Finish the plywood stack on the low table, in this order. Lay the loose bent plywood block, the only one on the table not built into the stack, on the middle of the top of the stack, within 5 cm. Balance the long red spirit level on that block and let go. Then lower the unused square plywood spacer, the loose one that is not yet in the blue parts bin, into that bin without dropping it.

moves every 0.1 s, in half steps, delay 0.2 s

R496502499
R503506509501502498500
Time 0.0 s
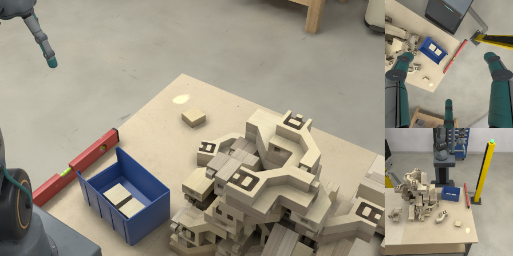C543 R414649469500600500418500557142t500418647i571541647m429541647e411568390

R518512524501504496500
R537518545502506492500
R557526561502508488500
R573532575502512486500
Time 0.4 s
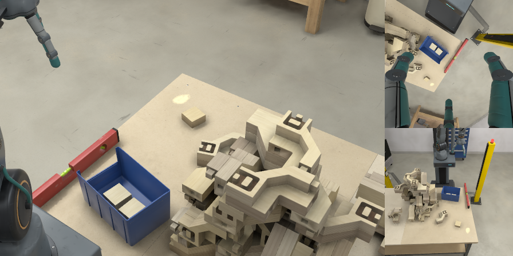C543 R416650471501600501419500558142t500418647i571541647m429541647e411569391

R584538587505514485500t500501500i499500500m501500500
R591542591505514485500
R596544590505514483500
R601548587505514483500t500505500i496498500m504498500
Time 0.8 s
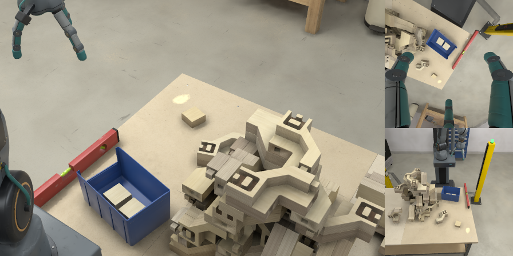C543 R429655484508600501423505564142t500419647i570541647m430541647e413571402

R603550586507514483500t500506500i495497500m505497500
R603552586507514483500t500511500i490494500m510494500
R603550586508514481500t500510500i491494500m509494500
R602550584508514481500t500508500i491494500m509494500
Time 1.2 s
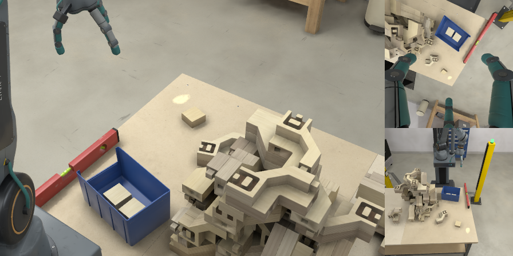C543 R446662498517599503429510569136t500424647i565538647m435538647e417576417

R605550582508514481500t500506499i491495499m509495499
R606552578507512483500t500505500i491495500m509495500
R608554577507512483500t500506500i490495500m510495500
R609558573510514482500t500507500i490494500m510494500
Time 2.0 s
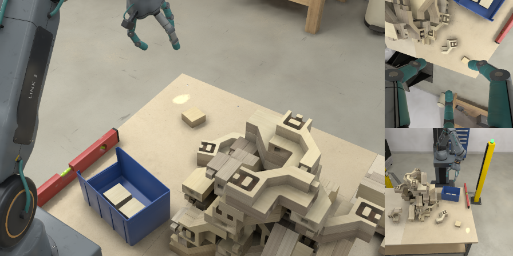C543 R484679524535593506443517581087t500444647i542524647m458524647e432596444

R608572556512514481500t500508500i495497500m505497500
R606574551512514481500t500511500i495497500m505497500
R604574544512512481500t500512500
R594568535512512481500t500503500i494497499m506497499
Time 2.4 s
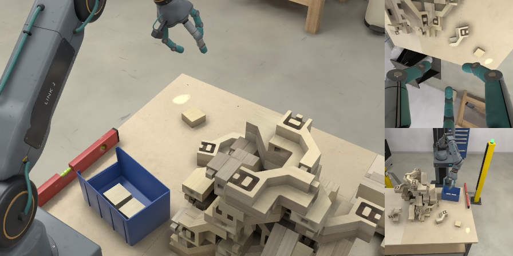C543 R503690535545589507452518586066t500453647i533519647m467519647e440612455

R580560525512510483500t500513496i481489493m519489493
R562548517509508484500t500505499i494497498m506496498
R543536509508506488500t500516496i486492494m514492494
R524524503t500498502i510506504m490506504
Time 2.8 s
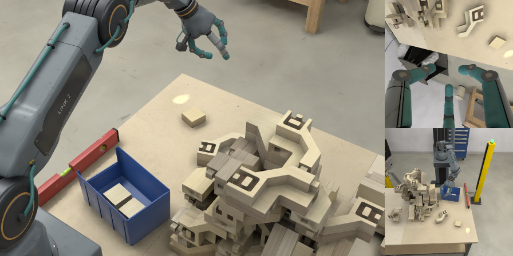C543 R520701541554584509460517590036t500468645i520511643m480511643e449632463

Rt500496502
Ri512507504m488507504
hold
hold
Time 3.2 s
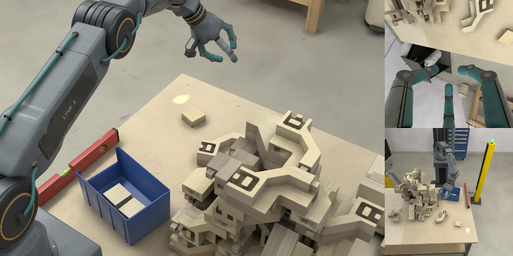C543 R524704543557582509461516591050t500466647i528516647m472516647e451637464

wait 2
R495508490
R495516490e520560504
R495528490e520572504
R492538491e520584504
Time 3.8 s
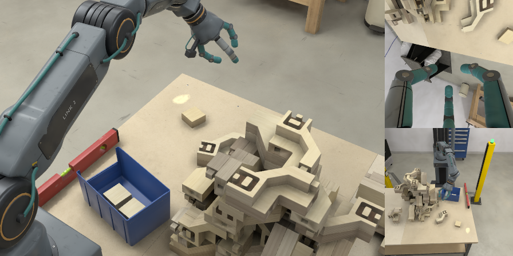C543 R524704543557582510461516591053t500466647i530517647m470517647e451637464

R492546491e519592506
R492558491e519600506
R494568492e519606506
R494568492e519604506
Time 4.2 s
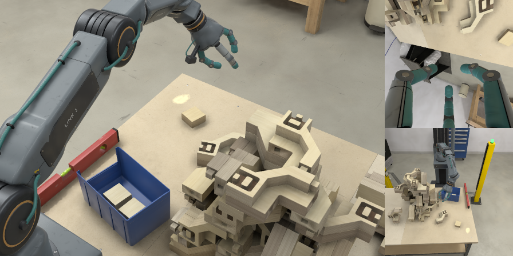C543 R524710543557582510461516591053t500466647i530517647m470517647e451643464

R494562492e519600506
R495554490e518594503
R495554490e518594503
R495556490e518596503
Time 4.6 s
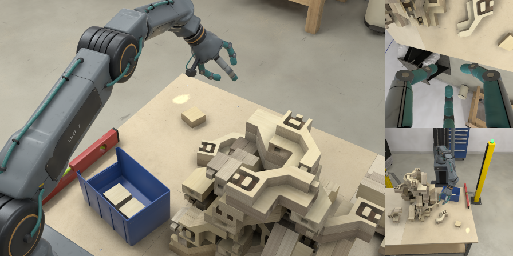C543 R524722543557582510461516591053t500466647i530517647m470517647e451655464

R494558492e517598505
R494552492e517594505
R494550492e518590503
R492548491e516588503
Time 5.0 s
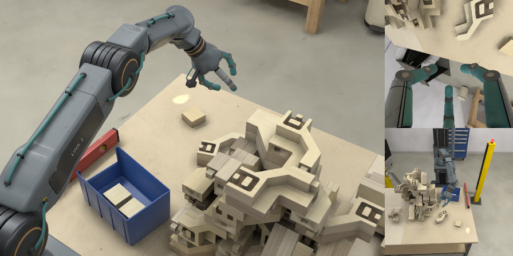C543 R524731543557582510461516591053t500466647i530517647m470517647e451664464

R492552491e516592503
R494556492e516596503
R494556492e518596503
R494556492e518596503
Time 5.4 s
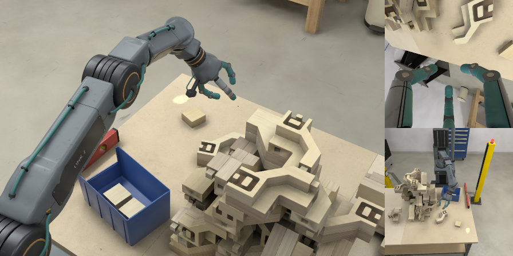C543 R524738543557582510461516591053t500466647i530517647m470517647e451670464

R494556492e516596503
R494558492e516598503
R494560492e515598505
R494560492e515598505
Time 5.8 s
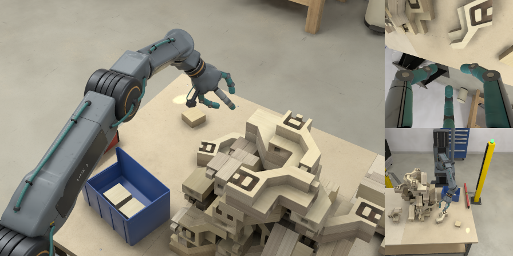C543 R524748543557582510461516591053t500466647i530517647m470517647e451682464

R496560493e515598505
R496556493e516594503
R496556493e516592503
R494554492e516590503
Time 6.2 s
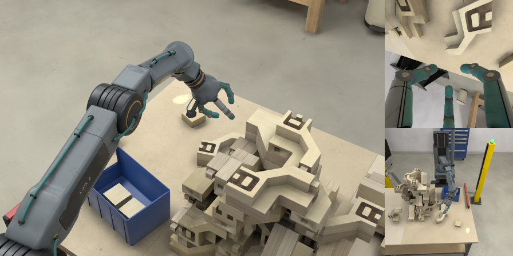C543 R524757543557582510461516591053t500466647i530517647m470517647e451690464

R494548492e514590502
R494540492e514584502
R495528494e514574502
R495516494
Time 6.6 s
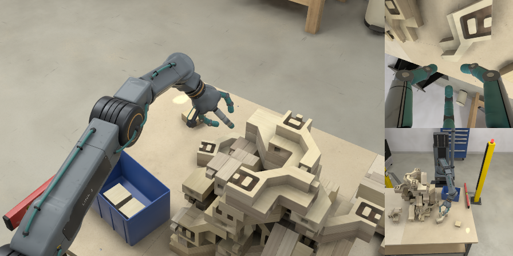C543 R524766542557582510461516591053t500466647i530517647m470517647e451699464

hold
R494506492
hold
hold
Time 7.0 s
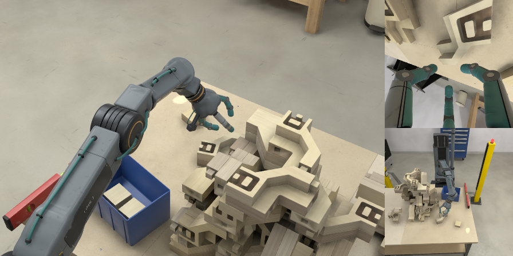C543 R524769543557582510461516591053t500466647i530517647m470517647e451704464

hold
R494520494
R491538495
R490560497501500498500
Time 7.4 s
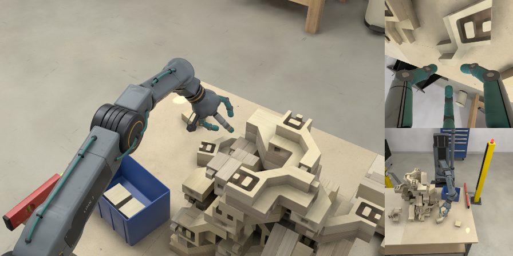C543 R524769543557582510461516591053t500466647i530517647m470517647e451703464

R490570497
R491572495
R493564496
R495554496
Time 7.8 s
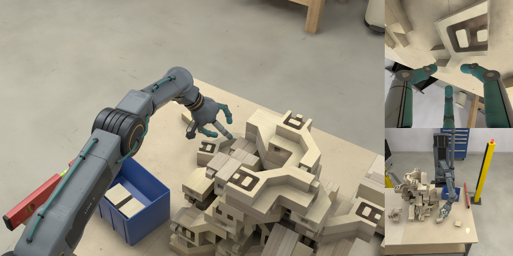C543 R524778543557581510462516591053t500466647i530517647m470517647e451707465

R495542496
R495528494
hold
hold
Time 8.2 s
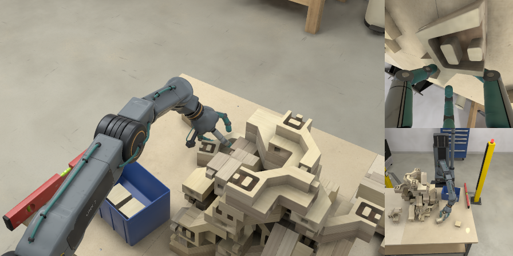C543 R524787544557581510462516591053t500466647i530517647m470517647e452713466

Rt500506500i495497500m505497500
Rt500512500i489494500m511494500
Rt500512500
Rt500512500i489494500m511494500
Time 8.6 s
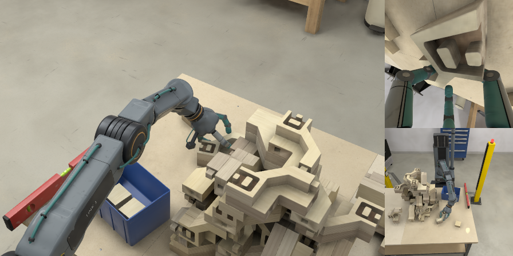C543 R524788544557581510462516591048t500468647i528516647m472516647e452715466

Rt500504498i495497498m505497498
Rt500510494i488493492m512492492
Rt500518490i481488487m520487486
Rt500520489i482488488m519487487
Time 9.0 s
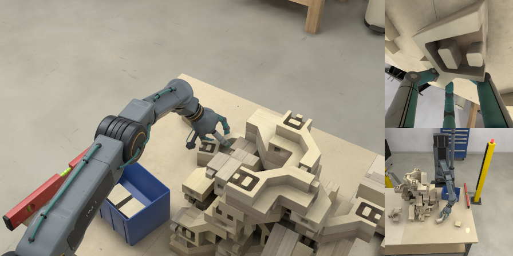C543 R524788544557581510462516591028t500477647i517511646m482512647e452715466

R494498492t500523489i487488492m513487491
R494490492t500524488i494487495m505487496
R494482492t500522490i489488492m510488493
R494470492t500521490m511488492
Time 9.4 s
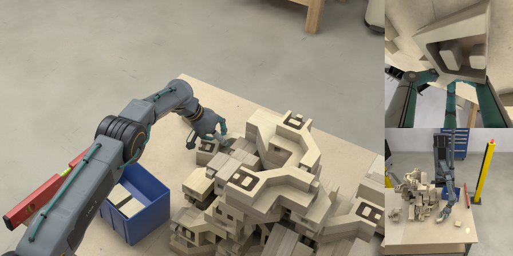C543 R524788544557582510461516591015t500478646i507510641m494510640e452715466

R494458492
R494446492
R494438492
R494442492
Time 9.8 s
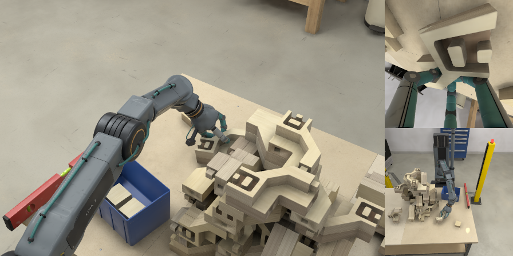C543 R524783544557581510461516591014t500479646i506510642m494510641e452712466

R496448493
R494466492
hold
hold
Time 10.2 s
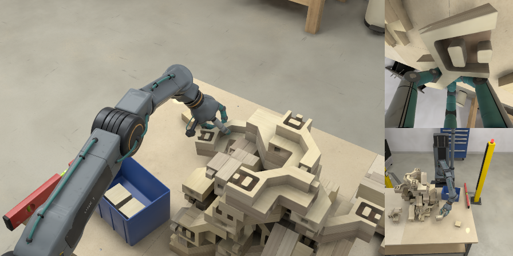C543 R524774544557581510461516591014t500479646i506510642m494510641e451707465

hold
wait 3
R493500489
hold
hold
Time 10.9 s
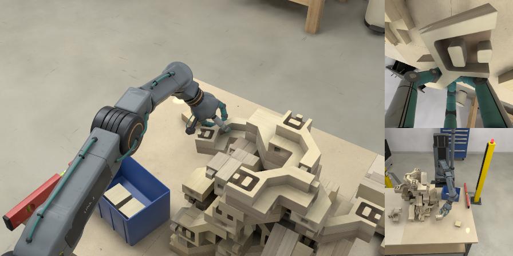C543 R524773544557581510461516591014t500479646i506510642m494510641e451706465

hold
hold
R495482484499502504500
R493460475499502510500
R493432467500502515500
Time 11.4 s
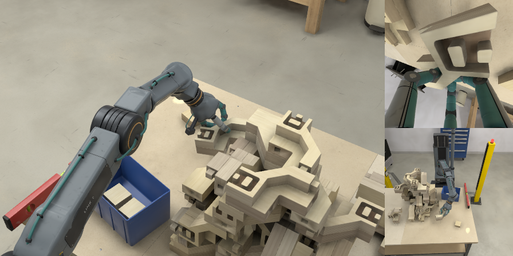C543 R523773543557582510462516591014t500479646i506510642m494510641e451705465

R493410460502502515500
R495390456500498513500
R495376455499496510500
R496368453498492508500
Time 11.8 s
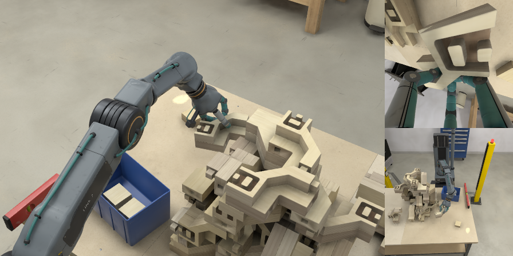C543 R523760539550586510461512591014t500479646i506510642m494510641e452694460

R498368451499490504500
R497368447499488502500
R496368444498488499500
R499370441498490499500
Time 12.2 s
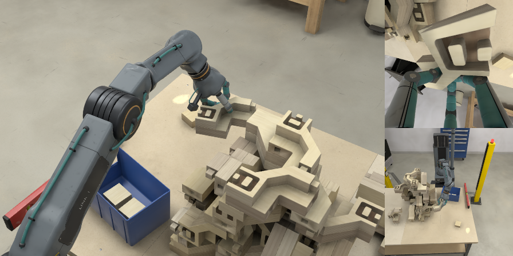C543 R523741533547587512457511589014t500479646i506510642m494510641e452683454

R500372439498490499500
R501374435500490500500
R500376433500488500500
R500382425500490500500
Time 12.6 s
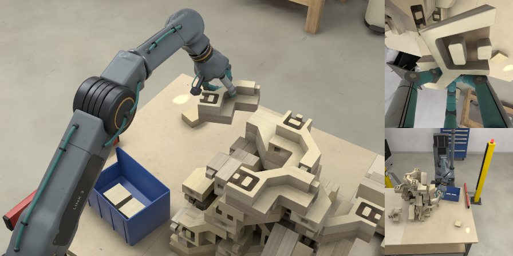C543 R524719524546588515451511586014t500479646i506510642m494510641e450670445

R499388420499490498500
R502394413499490498500m509486491
R505398408498490499500
R513404402498490499500
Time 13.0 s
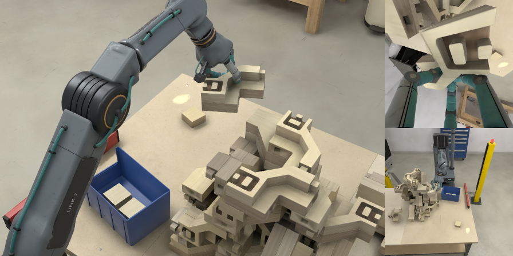C543 R525699512545587518446511583014t500479646i506510642m494510641e448659435

R521412396500492500500
R528418389500494500500
R531426384498494499500
R537438380498496499500
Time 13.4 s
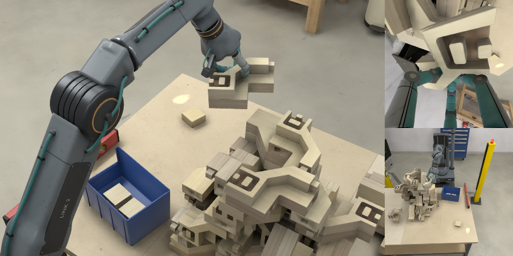C543 R528682494544587521441511580014t500479646i506510642m494510641e447649420

R542452375498496499500
R549464373
R554476372
R558488371
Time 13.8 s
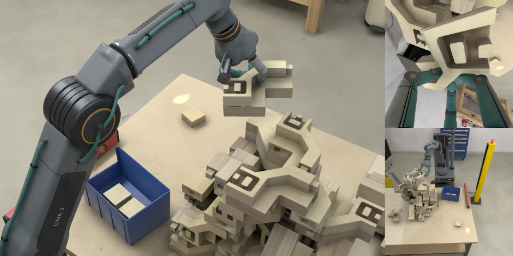C543 R535673477543587522439511578014t500479646i506510642m494510641e447646412

R558498373
R556506379
R549510387
R542514404
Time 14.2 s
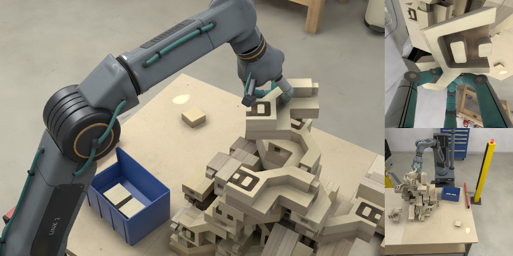C543 R545671456543587522438510578014t500479646i506510642m494510641e448643402

R532514422
R521512444
R514510462
R505506478
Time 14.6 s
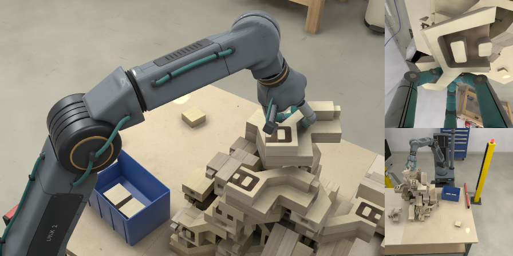C543 R553673441543587522438510578014t500479646i506510642m494510641e450642395

R499502489
hold
hold
hold
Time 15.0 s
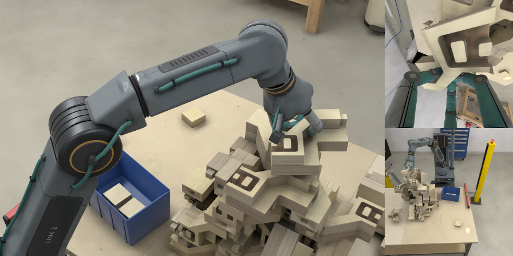C543 R554674437543587522439511578014t500479646i506510642m494510641e451642394

hold
hold
R494500500
hold
R492502500
hold
R494500500
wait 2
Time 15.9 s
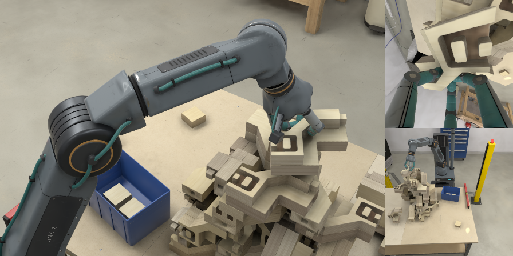C543 R554674437543587522439511578014t500479646i506510642m494510641e451642394

R494514500497502503500
R493530502493502508500
R495542503492500512500
R497544503490500512500
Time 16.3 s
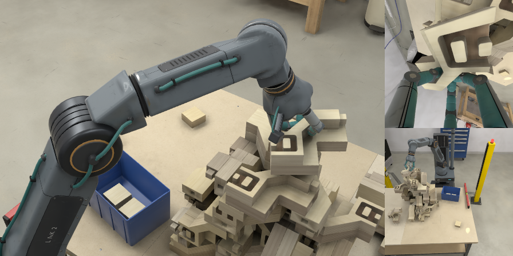C543 R554676438542589521439511578014t500479646i506510642m494510641e452643394

R496538501493500508500
R495532503496500505500t500516493i491491493m508492494
Rt500506498i497497498m502496498
Rt500499500i501500500m499500500
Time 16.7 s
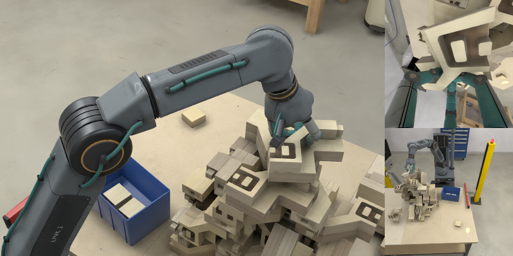C543 R554682438537591517438510578014t500479646i506510642m494510641e455644396

Rt500497500i503502500m497502500
Rt500495500i505503501m496503501
R496506499t500487500i516506503m483507503
Ri518506504m481506504
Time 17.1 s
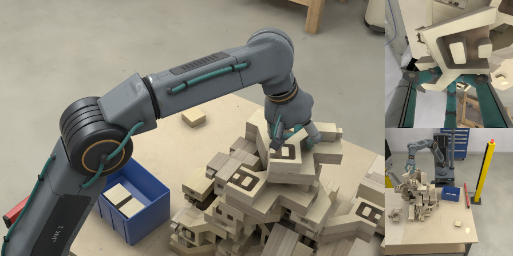C543 R554684438536592517438510578020t500475646i509512642m492512641e455645396

Rt500494500i516504503m483504504
Ri510502502
Rm495500501
Ri503500501m497500501
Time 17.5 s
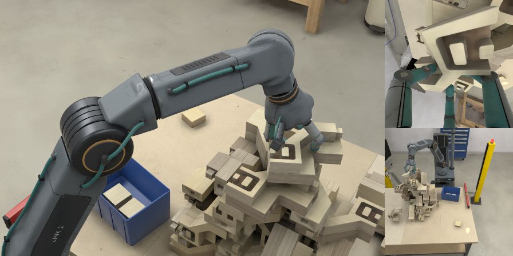C543 R554684438536592517438510578048t500465646i525517645m474517645e455645396

Ri502500501
Ri502500500
Ri502500500
Ri502500500
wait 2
R490482497501500498500
R487458496501500496500
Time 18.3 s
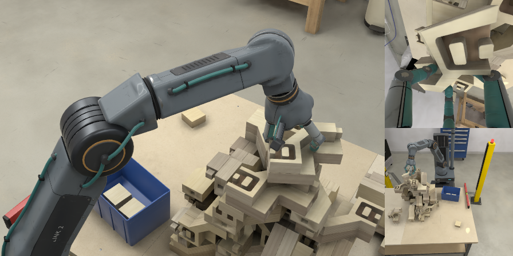C543 R554684438536592517438510578053t500466646i530517646m470517647e455645396

R480430496502500494500
R471414498502500492500i499500500
R450408512499500496500
R425416532496498501500
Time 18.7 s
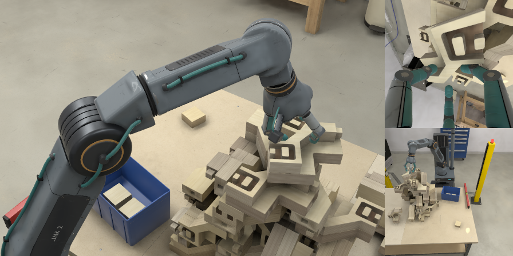C543 R553676438538591517438511578053t500466646i531517647m470517647e454644396

R405452557491496508500
R395494577487494515500
R394530587486494519500
R396552587483494520500
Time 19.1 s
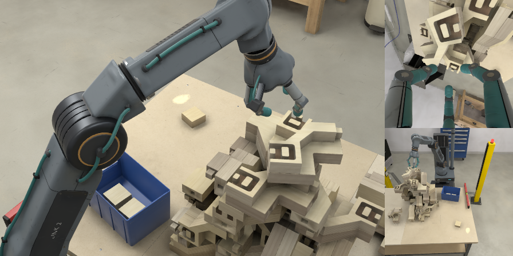C543 R542664444537592515437512577053t500466646i530517646m470517647e452644399

R398564586483494520500
R399572584483494520500
R400576582484496518500
R400578580484496518500
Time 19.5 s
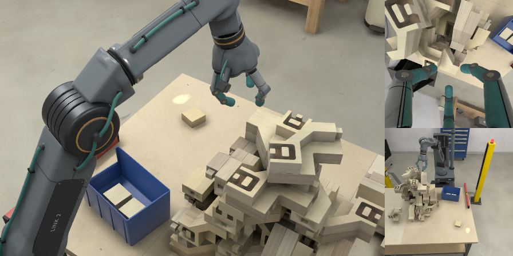C543 R524673460525597507433512573053t500466646i530517646m470517647e447644407

R401578578485496516500
R401580578485494516500
R398582573485494516500
R397584569486496517500
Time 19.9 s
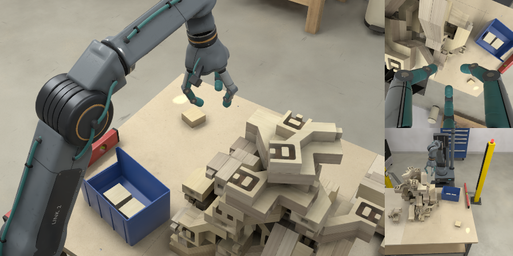C543 R510684472517599499431512571053t500466646i530517646m470517647e444645413

R397586565487496515500
R395586562487496515500
R394588560485496514500
R394590558486496512500
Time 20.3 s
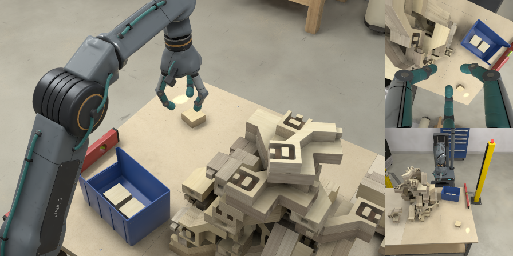C543 R494698484508599491428512568053t500466646i530517646m470517647e440647421

R394590553486496512500
R392590551488496513500
R391590548488496513500
R390588546488496513500
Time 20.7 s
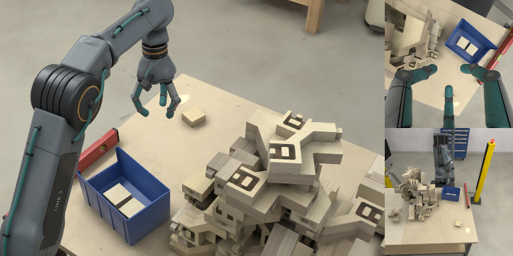C543 R477713494501599483425512565053t500466646i530517646m470517647e437651429

R388588543488496511500
R388588539488496511500
R390588537488496511500
R389590533488496511500
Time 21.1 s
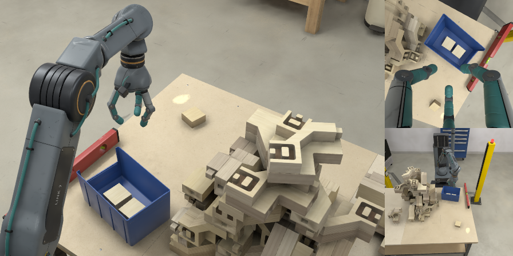C543 R456729502494597475422512562053t500466646i530517646m470517647e431658441

R388592531488496511500
R387594526488496511500
R385594526490498512500
R386594524490498512500
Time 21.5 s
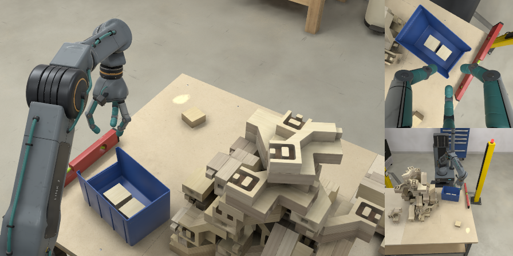C543 R440742507490594469421511560053t500466646i530517646m470517647e427663448

R387592522491498510500
R388590518491498510500
R393586513491498510500
R401580509493498508500
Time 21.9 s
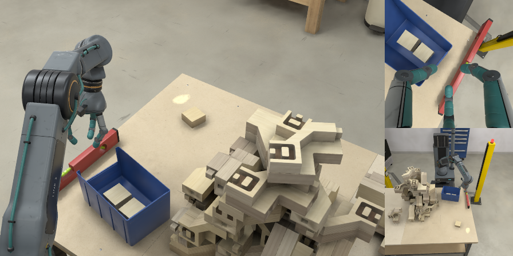C543 R422757511485591463419510558053t500466646i530517646m470517647e420672457

R417568506494498506500
R434554503496498505500
R453538502
R466526500499500504500
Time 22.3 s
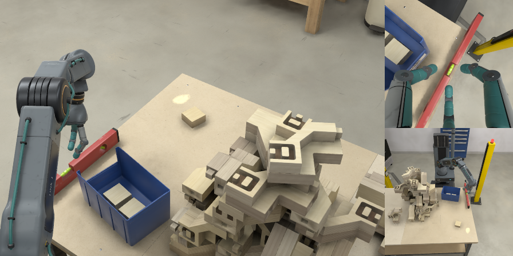C543 R406770513481589458418509556053t500466646i530517646m470517647e413682463

R479514500
hold
hold
hold
